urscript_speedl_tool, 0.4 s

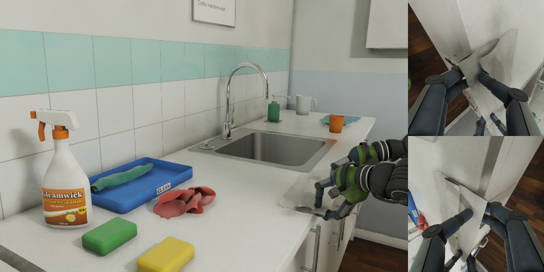R 403 374 920, -61 78 11, 77 62 -13, 8, tips 0 -13 144, 12 12 146, -12 11 146. L 304 374 766, -35 79 51, -44 -62 65, 4, tips 0 11 144, 12 -10 146, -12 -10 145. Base. Camera 381, 0 24 97, 100 -1 0

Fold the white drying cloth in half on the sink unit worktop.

speedl(in_tool([0.001, -0.023, -0.020, -0.44, 0.01, 0.00]), a=5) # right
rq_move(255) # right
set_thumb([0.000, 0.009, -0.004]) # right
set_index([0.000, -0.010, -0.003]) # right
set_middle([0.000, -0.010, -0.004]) # right
speedl(in_tool([-0.002, 0.022, -0.020, 0.41, 0.00, -0.01]), a=5) # left
rq_move(255) # left
set_thumb([0.000, -0.016, -0.006]) # left
set_index([0.000, 0.012, -0.005]) # left
set_middle([0.000, 0.014, -0.004]) # left
set_base([0.000, 0.000, 0.000])
